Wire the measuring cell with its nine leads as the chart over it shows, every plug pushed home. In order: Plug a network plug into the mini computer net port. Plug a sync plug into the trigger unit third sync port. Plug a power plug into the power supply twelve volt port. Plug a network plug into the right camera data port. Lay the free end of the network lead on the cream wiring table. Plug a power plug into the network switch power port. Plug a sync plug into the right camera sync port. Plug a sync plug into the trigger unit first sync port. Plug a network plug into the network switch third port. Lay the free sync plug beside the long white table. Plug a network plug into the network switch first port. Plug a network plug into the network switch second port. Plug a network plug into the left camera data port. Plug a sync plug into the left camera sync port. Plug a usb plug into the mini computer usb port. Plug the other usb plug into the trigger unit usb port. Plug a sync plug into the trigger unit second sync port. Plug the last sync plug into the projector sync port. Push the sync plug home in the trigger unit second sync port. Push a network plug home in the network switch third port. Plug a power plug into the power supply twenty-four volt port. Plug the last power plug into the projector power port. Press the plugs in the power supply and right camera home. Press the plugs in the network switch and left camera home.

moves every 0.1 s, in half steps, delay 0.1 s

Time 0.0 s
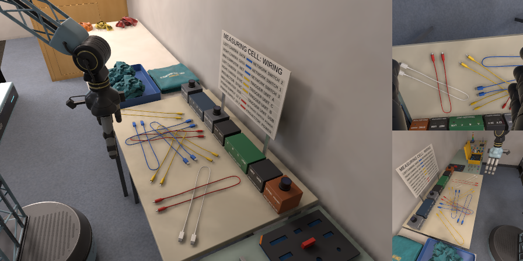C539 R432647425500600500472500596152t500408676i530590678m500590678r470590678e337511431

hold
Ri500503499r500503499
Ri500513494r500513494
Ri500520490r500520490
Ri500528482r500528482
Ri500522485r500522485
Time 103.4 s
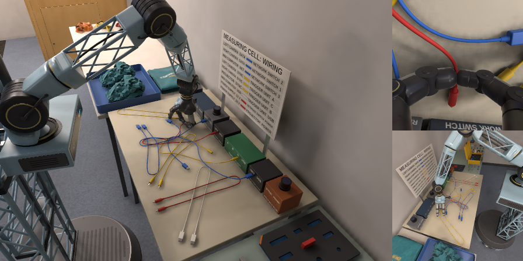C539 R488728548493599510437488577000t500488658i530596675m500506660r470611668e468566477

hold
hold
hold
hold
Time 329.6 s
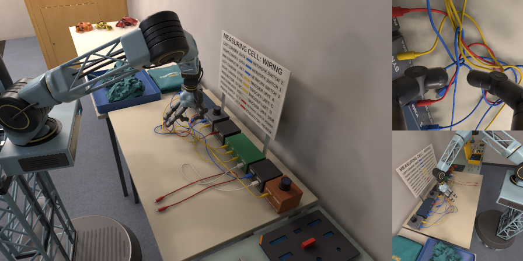C539 R497706528501600501403501474022t500476658i530625657m500522660r470624657e479570434

hold
R509500490500504500500t500502500m500499500
R520500477500512500500t500501500
R537502455500530500500t500503499i500498501m500496498r500498502e499498470
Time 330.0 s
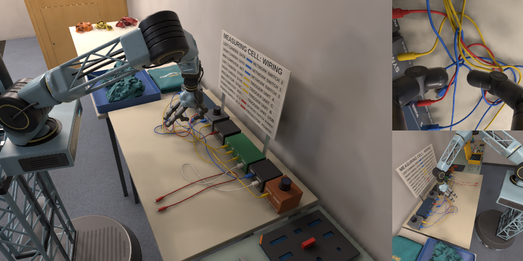C539 R498706527500600501403500475022t500476658i530625657m500522660r470624657e480570434

R550504436500548500500t500501500i500499500m500499500r500501500e497494461
R562506423498564499500t500499500e494490458
R565506420497572501500t500502499i500499501m500497499r500498502
R566504418497576501500t500500501i500501499m500500501r500499500
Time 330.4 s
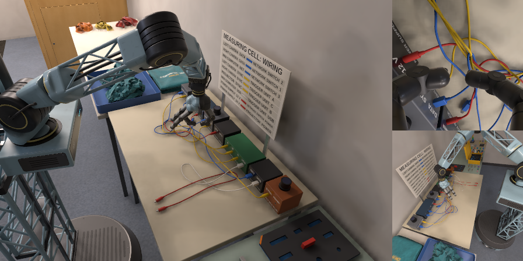C539 R507707516500600500400500506018t500478657i530623657m500520659r470625657e479569427

R568502419500578500500t500501500i500501500m500499500
R566502418500578500500t500503499i500497503m500495498r500498502
R568502419498574499500t500500501i500501500m500500501r500502499e495496469
R565504420498566499500t500503499i500498502m500496499r500499501
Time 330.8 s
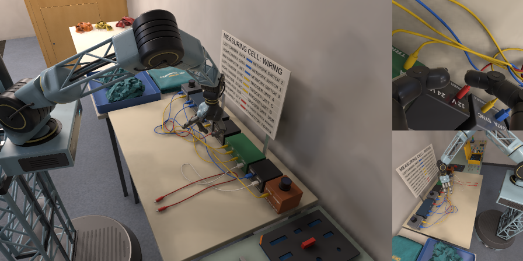C539 R521708499499600500418499557016t500479657i530625657m500518659r470623658e477567420

R559506424498554499500t500500501i500502498m500501502r500501499
R550510434500538500500t500501500m500501501
R538512451500522500500
R522516469i500503497
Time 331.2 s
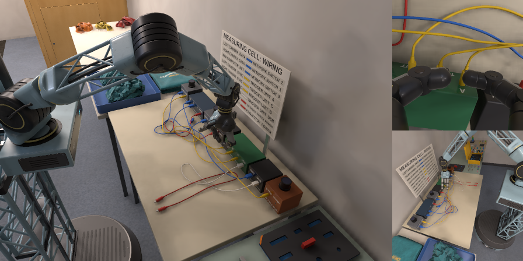C539 R533709484499600499447500585013t500480658i530623659m500517660r470624658e477567415

R509518486
R503512497
hold
hold
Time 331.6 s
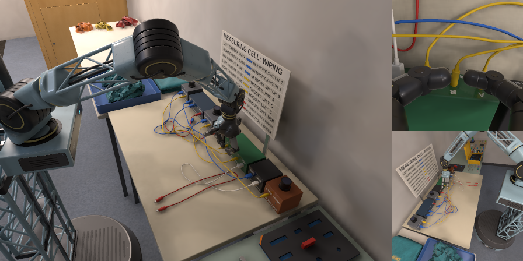C539 R536712480498600500450500587014t500480658i530622659m500518660r470624657e478570413

hold
hold
R500504500
R500510500
R500518500
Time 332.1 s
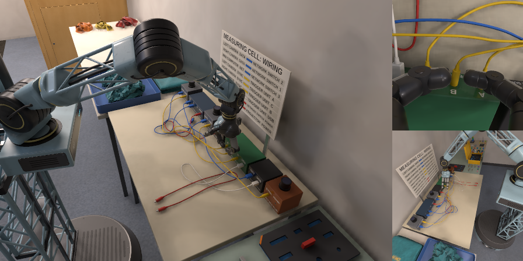C539 R536712480499600499450500587014t500480658i530622659m500518660r470624657e478570413

R502524501
R502526501
R502524501e508520500
R499518502e507516498
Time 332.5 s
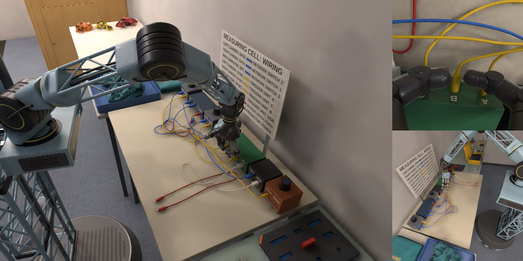C539 R537717480499600499450500587014t500480658i530622659m500518660r470624657e479573414

R500512500
hold
hold
Rt500502500i500503497m500498500
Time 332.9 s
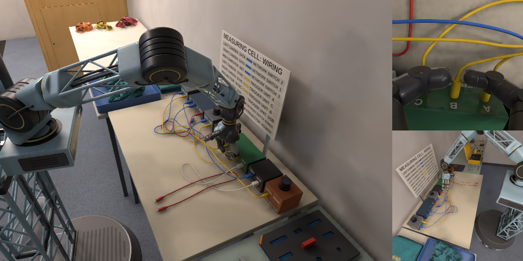C539 R537720480499600499450500587014t500480658i530622659m500518660r470624657e480575414

Rt500505500m500495500
hold
Rt500504500i500503497m500495500
Rt500504500m500495500
